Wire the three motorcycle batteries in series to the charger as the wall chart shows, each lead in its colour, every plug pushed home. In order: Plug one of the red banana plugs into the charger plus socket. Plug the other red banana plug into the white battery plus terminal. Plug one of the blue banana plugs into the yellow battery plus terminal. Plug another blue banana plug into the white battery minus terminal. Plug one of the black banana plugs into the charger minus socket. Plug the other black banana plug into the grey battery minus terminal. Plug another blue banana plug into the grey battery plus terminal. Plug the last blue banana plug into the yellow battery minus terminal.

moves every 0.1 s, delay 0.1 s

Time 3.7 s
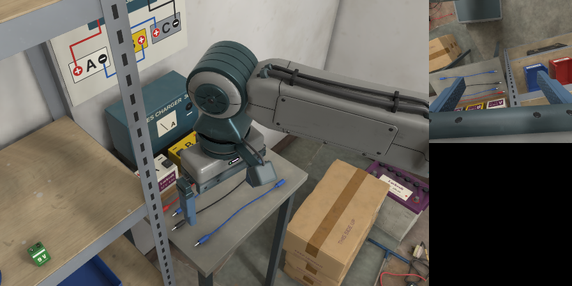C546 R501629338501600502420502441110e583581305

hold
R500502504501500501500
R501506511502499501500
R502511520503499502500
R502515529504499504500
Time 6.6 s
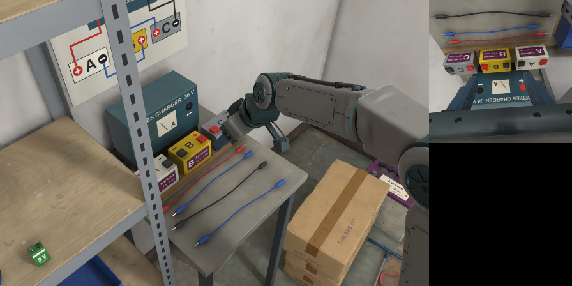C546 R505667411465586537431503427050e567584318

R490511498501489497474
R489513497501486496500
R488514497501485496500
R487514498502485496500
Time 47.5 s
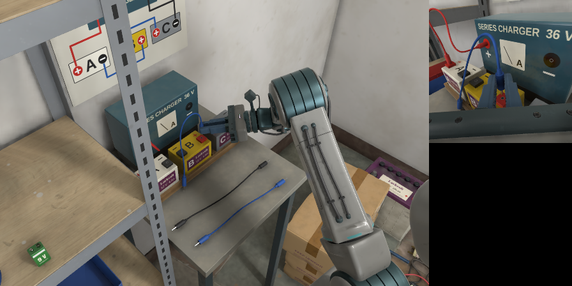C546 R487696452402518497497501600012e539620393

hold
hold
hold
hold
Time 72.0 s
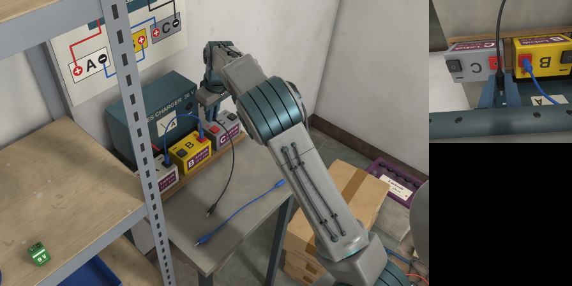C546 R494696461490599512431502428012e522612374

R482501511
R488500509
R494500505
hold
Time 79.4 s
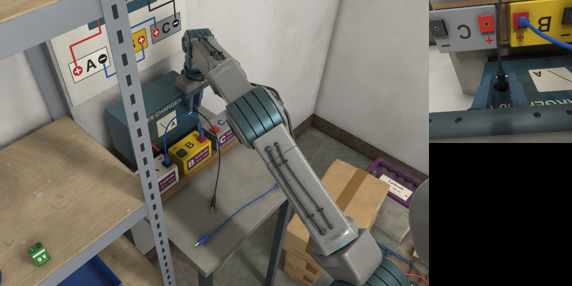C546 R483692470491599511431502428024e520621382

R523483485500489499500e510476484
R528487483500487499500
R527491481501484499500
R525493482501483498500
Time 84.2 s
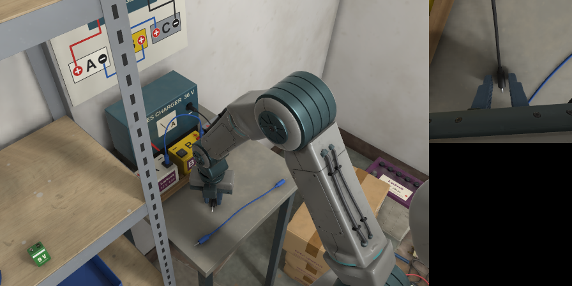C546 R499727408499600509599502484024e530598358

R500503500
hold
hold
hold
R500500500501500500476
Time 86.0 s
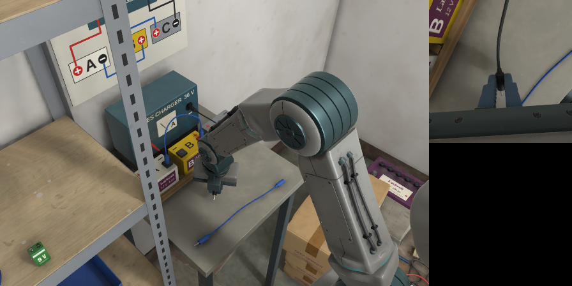C546 R501716412493597524599509490012e536592349

R507486517514495506500
R508485519514495505500
R508484521514495504500
R509484523514495504500
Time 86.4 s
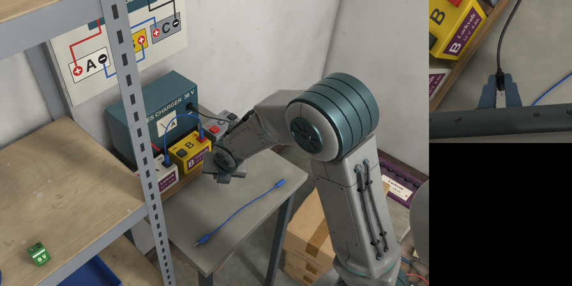C546 R504710421484589543598517501012e539589344

R509485524514495504500
R509485524514494504500
R510486524514494503500
R511488525514494503500
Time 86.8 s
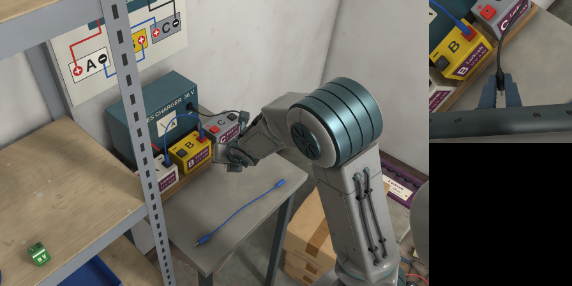C546 R508704430476579557597521512012e539589342

R510489525514494503500
R511490525514495502500e491505508
R510490526515495502500
R508492526515494502500
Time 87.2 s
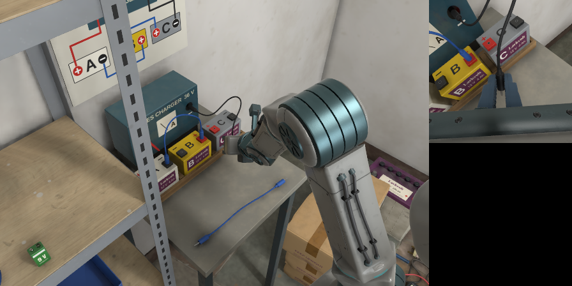C546 R512699441469565570595520524012e535590343

R507494526514494502500
R507494526514494501500
R506494526515494501500
R504495526515494501500
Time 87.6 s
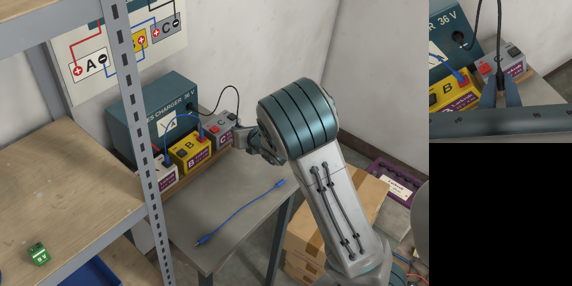C546 R516695454460546579591514538012e527597353

R502497527514494501500
R500498528514494501500
R498499528514495501500
R496500528513495501500
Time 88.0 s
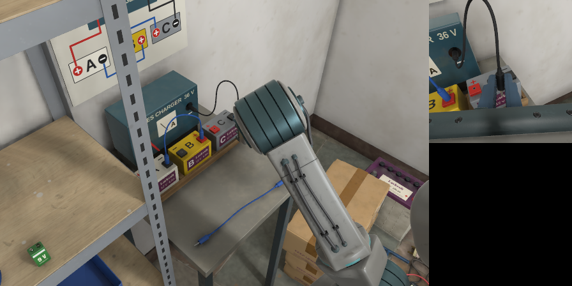C546 R516694466453528583588506548012e520608366

R494501526510496501500
R492503524507497501500
R492504518504499500500
R494505512502500500500
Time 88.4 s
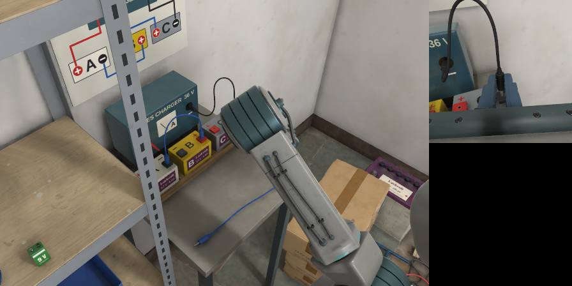C546 R514695476448519584585500552012e516616373

R497502506
R499501502
hold
hold
R500502499
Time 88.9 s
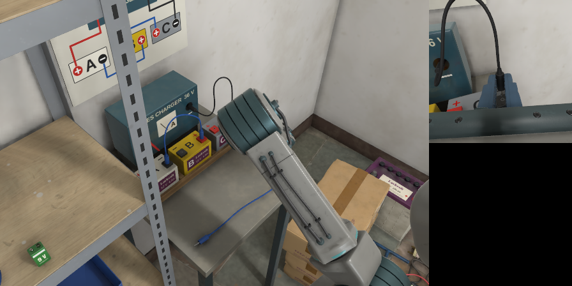C546 R513696478449518584585500552012e515619375

R500503499
R500504500
R500505500
R500505500
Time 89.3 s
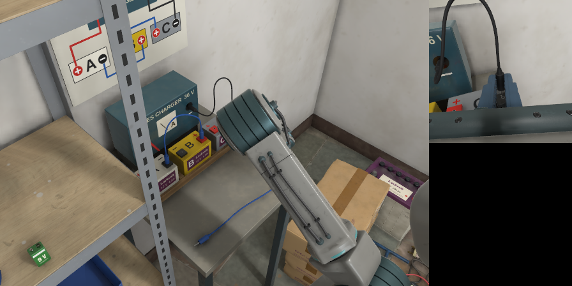C546 R512697478449518584585500552012e515619375

R500504500
R500504500
R500505500
R500505500
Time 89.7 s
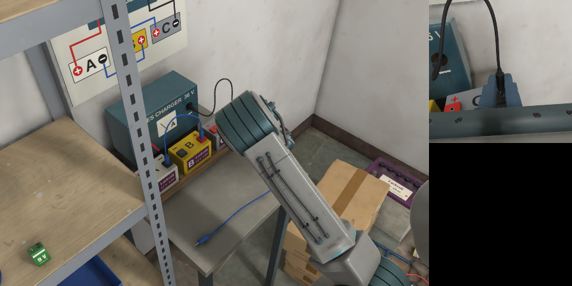C546 R513699478449518584585500552012e514621377

R500505499
R500506499
R500506499
R500506499
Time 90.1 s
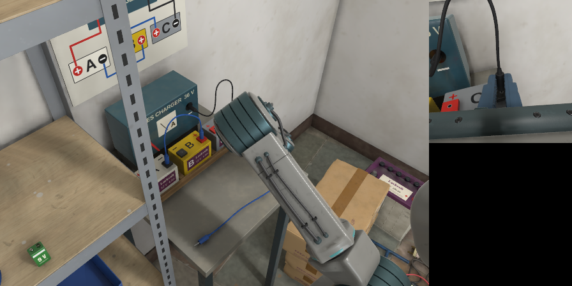C546 R513700478449517584585500552012e513623378

R500508499
R500508500
R499509500
R499510500
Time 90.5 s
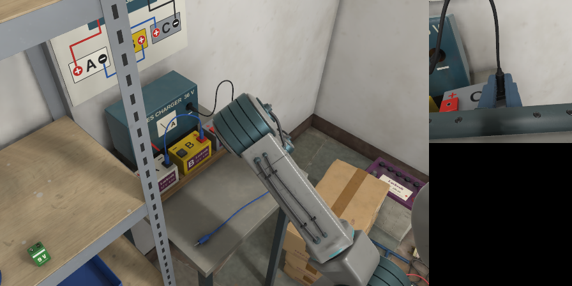C546 R513701478449516584585500552012e513624378

R499509500
hold
hold
R499509500
hold
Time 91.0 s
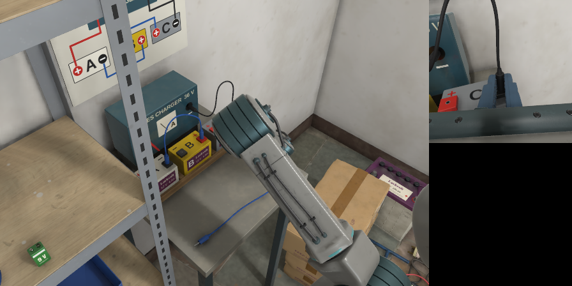C546 R513702478448516584585500552012e513625379

R499510500
R499511500
hold
hold
R499509500
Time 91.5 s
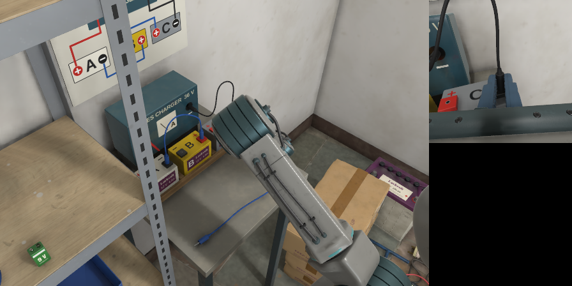C546 R513702478448515584585500552012e513625379

R499507500
R499506500
R499504500
R499502500
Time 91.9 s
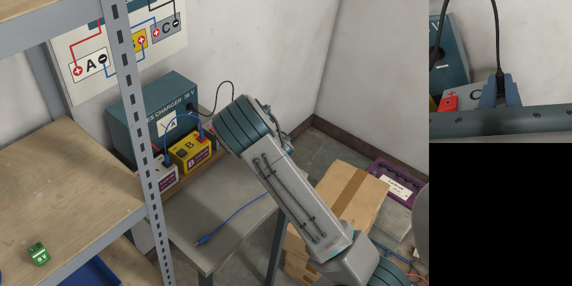C546 R513702478449516584585500552012e513624378

R499501500
R499500499
hold
hold
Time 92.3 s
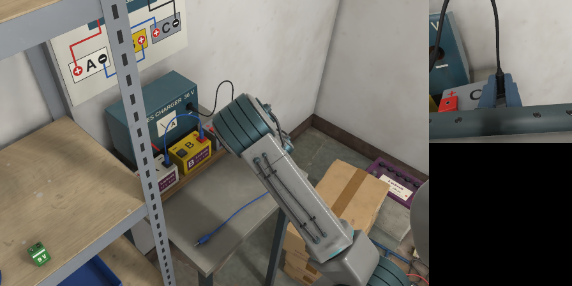C546 R513702478449518584585500552012e513624378

R499500499499499500514
R499500499499499500512
hold
R501500500
hold
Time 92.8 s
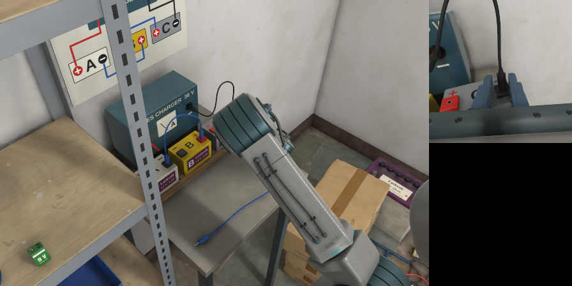C546 R512702478448518584585500553024e513623378

hold
hold
R504498494
R508496487
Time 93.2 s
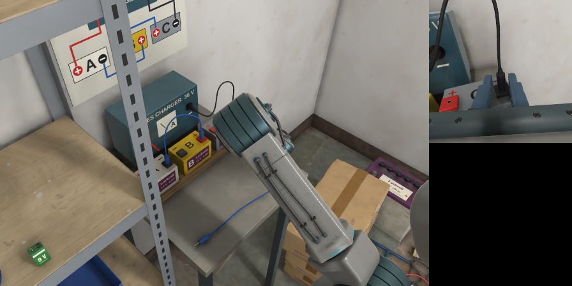C546 R513702477448518584585500553024e513623378

R511495481500499498500
R512496479498496496500
R511497481496493494500
R510499483495491491500
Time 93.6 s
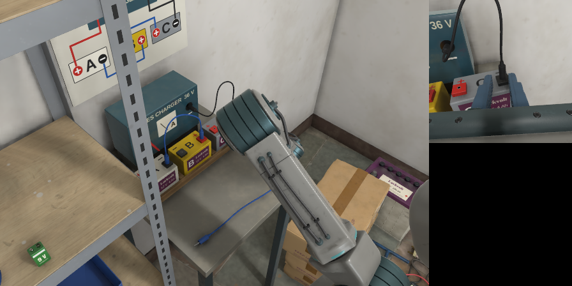C546 R517700470446522581583498556024e515619375

R507502485495489489500
R506503486494488489500
R507503486493488489500
R507502486493488488500
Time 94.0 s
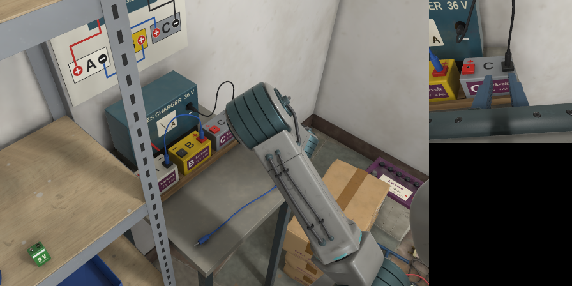C546 R520701463438538569572491569024e519614373

R506502486494488488500
R506503486495488488500
R507502487495488488500
R508502487495488487500
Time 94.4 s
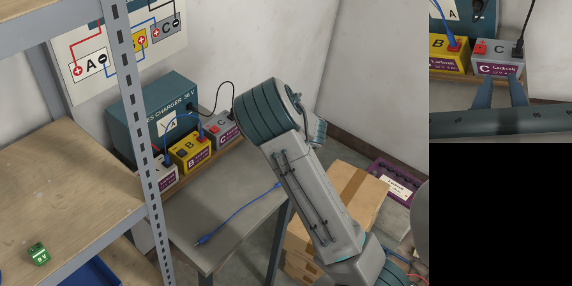C546 R523702456436557551554486583024e522609370

R508503487496488487500
R508503486497488487500
R508503487497488487500
R508502487496488487500
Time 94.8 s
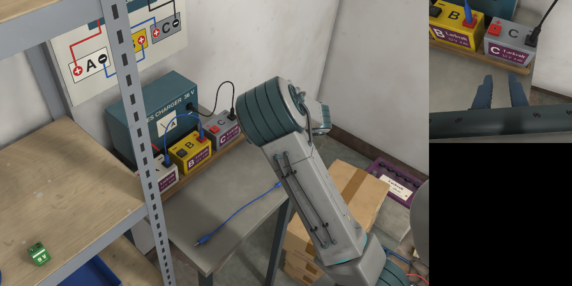C546 R526703450439570538538483591024e523608369

R509503487496488487500
R509504487497488487500
R509505487498488487500
R509505488499488486500
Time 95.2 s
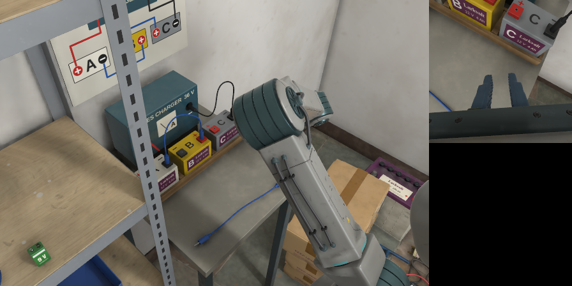C546 R530705444449582524517482597024e521607366

R509506488499488486500
R510507488499488487500
R510507488499488487500
R510506489500488487500e487506492
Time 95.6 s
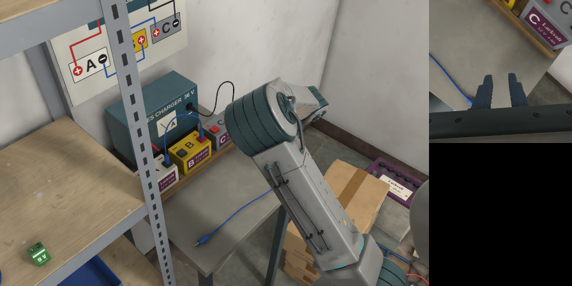C546 R534708438465593513493483598024e517608363

R510507489500488487500
R510508489500488487500
R510508489500488487500
R509509490500488487500
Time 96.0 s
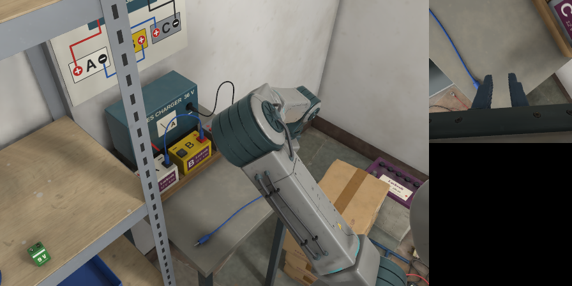C546 R538711434479597509475486596024e513610360

R508510491501488487500
R509510491501487487500
R509510491501487487500
R509511492501488488500e485511490
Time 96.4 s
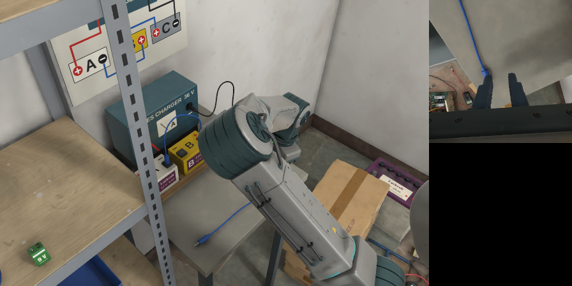C546 R542715430497600507455492589024e508613357

R508510492501488489500
R508508493501489489500
R506506495501492491500
R504504496501495494500e497500495
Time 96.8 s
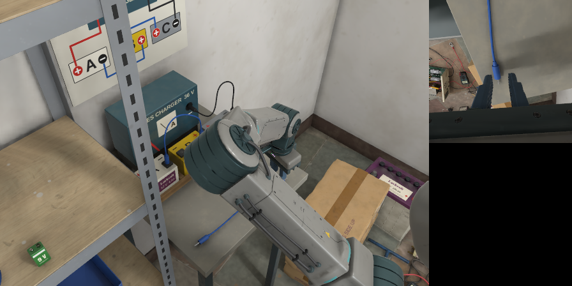C546 R545719427512599509440500580024e502617353

R502502498501497497500
hold
hold
hold
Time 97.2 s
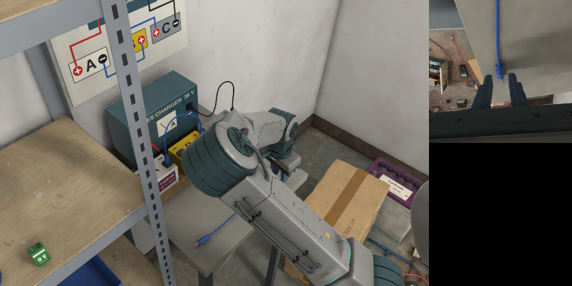C546 R546720426516598511437502577024e501617351

R501502500e504498502
R501505500e506495504
R501507500
R501508501e506496508
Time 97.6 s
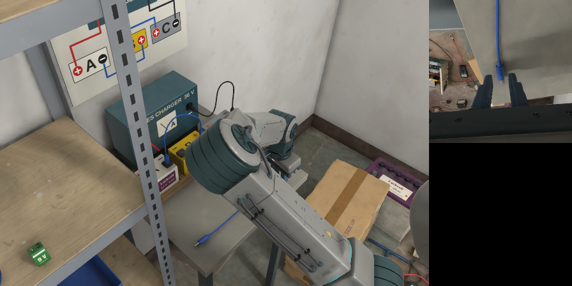C546 R546722426516598511437502578024e503616352

R501511501
R502511501e508497509
R501511500
R501509501e508497509
